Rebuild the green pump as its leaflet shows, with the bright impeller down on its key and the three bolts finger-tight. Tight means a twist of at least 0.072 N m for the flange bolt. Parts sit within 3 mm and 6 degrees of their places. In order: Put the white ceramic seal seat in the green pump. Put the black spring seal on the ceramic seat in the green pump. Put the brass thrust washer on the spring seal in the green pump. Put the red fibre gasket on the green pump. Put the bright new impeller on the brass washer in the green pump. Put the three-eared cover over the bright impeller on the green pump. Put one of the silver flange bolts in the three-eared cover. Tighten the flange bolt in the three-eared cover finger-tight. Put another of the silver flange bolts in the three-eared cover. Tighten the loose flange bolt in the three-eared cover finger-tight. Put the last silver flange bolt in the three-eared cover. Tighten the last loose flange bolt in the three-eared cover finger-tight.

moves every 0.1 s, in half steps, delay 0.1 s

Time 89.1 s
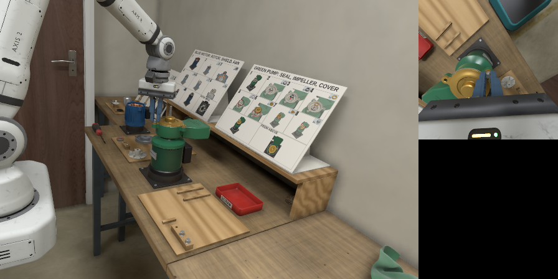C521 R466576478500600501403500522009e414473415

R498500496500618500500
R498500496500618500500
R498500496500618500500
R498500498500618500500
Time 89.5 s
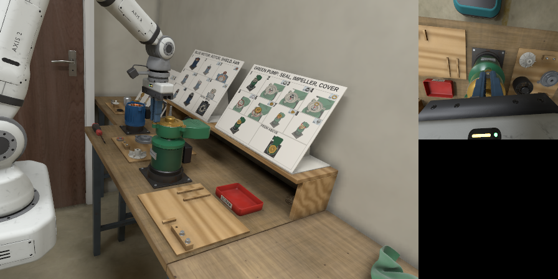C521 R466576478500600501440500580009e414473415

R498498498500618500500
R498498498500614500500
R498498498500596500500
R498498498500576500500
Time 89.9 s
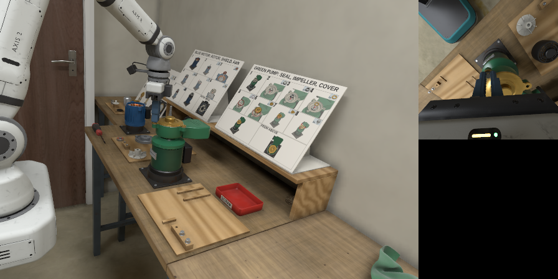C521 R466576478500600501516499599009e414473415

R498498498500564500500
R498498498500560500500
R498498498500554500500
R498498498500544500500
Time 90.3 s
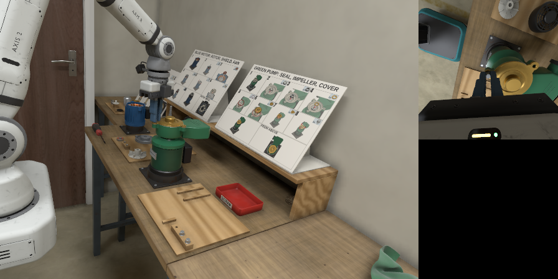C521 R466576478500600501559499581009e414473415

R498498498500528500500
hold
hold
hold
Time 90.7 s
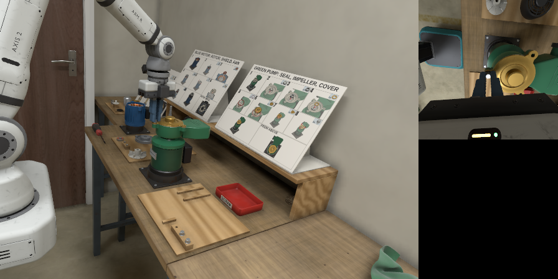C521 R466576478500600501574499567009e414473415

R498498498498502500514
R498498498498502500509
hold
hold
R500492500500498500500
